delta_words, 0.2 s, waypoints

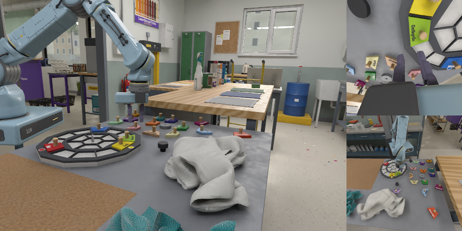R -108 183 724, 1 100 -4, -97 0 -23, 25. Base. Camera 268, 1 23 97, 100 -3 0

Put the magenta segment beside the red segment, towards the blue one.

R right 29 up 5 away 29 tipnear 2 ccw 9 B500500500
